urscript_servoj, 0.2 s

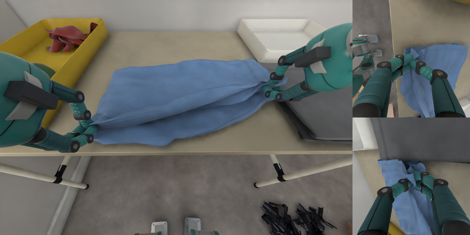R joints 57 70 -76 132 29 -71 -92, 416 -227 55, 54 0 -84, -84 -1 -54, 0, tips 0 -3 145, 12 8 146, -12 9 146. L joints 77 60 -97 144 -138 79 110, 301 166 53, 32 0 -95, 95 1 32, 0, tips 0 6 145, 12 -4 146, -12 -6 144. Torso joints 482. Base. Head 0 54. Camera 180 1 247, 58 0 -81, 0 -100 0
servoj([0.9946, 1.2155, -1.3180, 2.3081, 0.5067, -1.2424, -1.6130]) # right
rq_move(255) # right
set_thumb([0.000, -0.003, 0.145]) # right
set_index([0.012, 0.008, 0.146]) # right
set_middle([-0.012, 0.009, 0.146]) # right
servoj([1.3443, 1.0438, -1.6908, 2.5050, -2.4156, 1.3778, 1.9113]) # left
rq_move(255) # left
set_thumb([0.000, 0.006, 0.145]) # left
set_index([0.012, -0.004, 0.146]) # left
set_middle([-0.012, -0.006, 0.144]) # left
set_torso([0.482])
set_base([0.000, 0.000, 0.0000])
set_head([-0.0011, 0.9480])

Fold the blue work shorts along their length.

servoj([0.9668, 1.2090, -1.3248, 2.3220, 0.4229, -1.2527, -1.5830]) # right
set_thumb([0.000, 0.025, 0.125]) # right
set_index([0.012, -0.014, 0.135]) # right
set_middle([-0.012, -0.015, 0.134]) # right
servoj([1.6315, 0.9532, -2.0420, 2.5142, -2.5084, 1.2350, 2.1725]) # left
set_thumb([0.000, -0.020, 0.128]) # left
set_index([0.012, 0.017, 0.134]) # left
set_middle([-0.012, 0.010, 0.136]) # left
set_base([0.000, 0.000, -0.0001])
